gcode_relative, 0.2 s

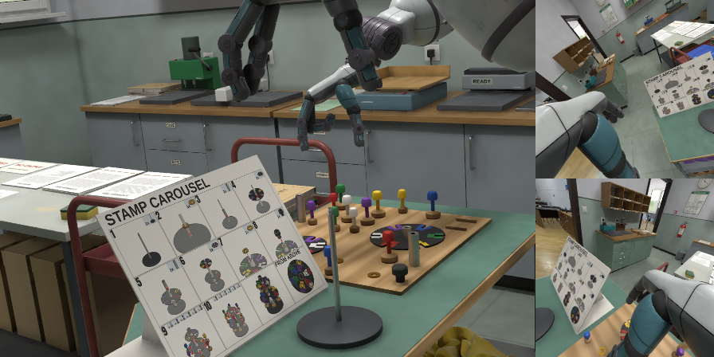R 714 -97 264, -10 36 -93, 97 26 0, 66, tips 22 -3 153, 21 112 155, 8 55 93. L 511 605 489, 0 0 -100, -100 0 0, 119, tips 21 14 152, 30 -130 154, 6 -130 154. Base. Camera 241 1377 590, 38 -89 -25, -93 -37 -10

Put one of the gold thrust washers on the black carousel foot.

T1 G91 G1 X0.7 Y-0.3 Z-41.3 A0.0 B0.0 C0.0 S52.1
T1 M100 (thumb) -0.9 6.7 0.5
T1 M100 (index) 0.1 -6.7 -5.8
